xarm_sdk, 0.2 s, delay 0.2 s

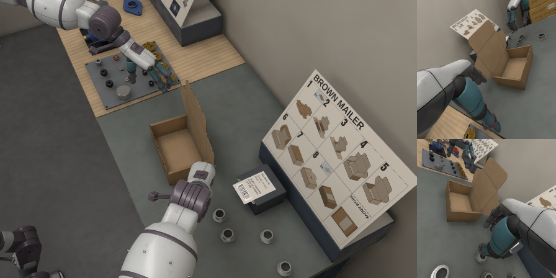R 721 -256 144, 8 8 -99, 67 73 11, 46, tips 22 26 153, 30 91 155, 5 92 154. L 740 206 157, 8 -10 -99, -65 75 -13, 114, tips 22 11 153, 29 -121 156, 6 -125 154. Base. Camera 488 -785 1201, 26 53 -81, 90 -44 0
right.set_servo_cartesian([720.8, -256.3, 144.2, 173.5, 0.7, 137.3])
right.set_gripper_position(325)
right.move_thumb(21.6, 25.6, 153.2)
right.move_index(29.8, 91.2, 154.6)
right.move_middle(5.5, 91.8, 154.4)
left.set_servo_cartesian([739.9, 205.9, 157.1, -172.7, 0.0, -139.1])
left.set_gripper_position(812)
left.move_thumb(21.7, 11.2, 152.6)
left.move_index(29.2, -120.6, 156.2)
left.move_middle(5.9, -125.3, 154.5)
base.move(0.0, 0.0, 0.0)

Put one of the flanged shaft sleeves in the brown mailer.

right.set_servo_cartesian([745.1, -292.8, 109.6, 177.4, 0.9, 151.2])
right.set_gripper_position(328)
right.move_thumb(21.1, 24.8, 153.2)
right.move_index(29.9, 91.0, 154.5)
right.move_middle(5.5, 91.0, 153.9)
left.set_servo_cartesian([740.3, 205.6, 156.8, -172.7, 0.0, -139.1])
left.set_gripper_position(614)
left.move_thumb(21.3, -6.0, 153.3)
left.move_index(29.7, -110.7, 154.7)
left.move_middle(6.0, -107.4, 154.5)
base.move(0.0, -0.1, 0.0)
